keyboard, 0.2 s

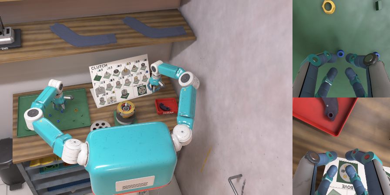R 175 1428 1313, -1 100 0, -99 -1 14, 24, tips 0 -19 123, 19 0 123, 0 19 123, -19 0 123. L -443 1499 1167, 0 100 0, 69 0 -73, 25, tips 0 19 123, 19 0 123, 0 -19 123, -19 0 123. Base. Camera 1555, 6 75 65, 100 -9 0

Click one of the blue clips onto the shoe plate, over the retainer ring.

L> f20 w1
